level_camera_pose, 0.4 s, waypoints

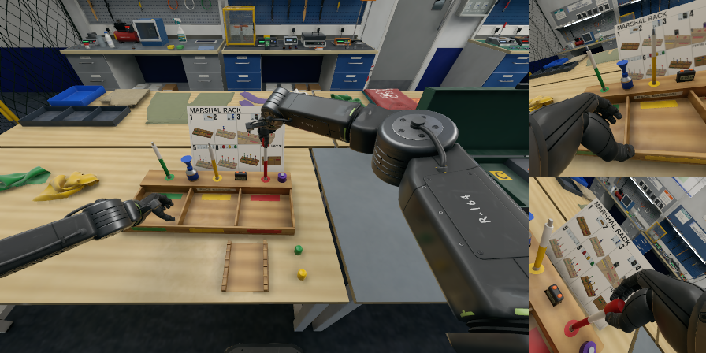R 1 393 564, 2 100 5, -27 -5 96, 17, tips 12 24 104, 20 52 104, 5 55 105, -9 36 47, -19 35 43. L -294 506 350, 38 91 19, 43 0 -90, 44, tips 12 -11 105, 18 -67 105, 3 -68 105, -11 -68 102, -23 -70 92. Base. Head 0 45. Camera 639, 0 71 70, 100 0 0
R500598391502600505473495596017t500500500i500500500m500500500r500500500l500500500 L427627337538591519543500410044t500500500i500500500m500500500r500500500l500500500 B500500500 E500500

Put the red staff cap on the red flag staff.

R500600391502600505473495596001t501515495i499498499m499490496
